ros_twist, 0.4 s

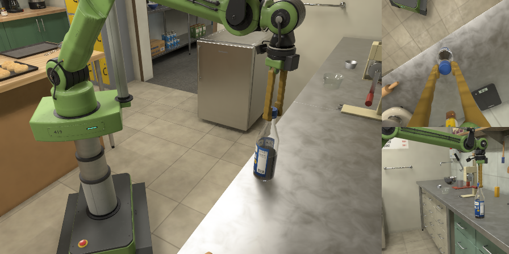R 659 637 227, 0 0 -100, -44 90 0, 28. Camera 1308 272 601, -85 17 -50, 21 98 -2

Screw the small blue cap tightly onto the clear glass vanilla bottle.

twist: {linear: {x: 0.001, y: -0.005, z: -0.009}, angular: {x: 0.00, y: 0.00, z: -1.80}}
gripper: {position: 0.001}
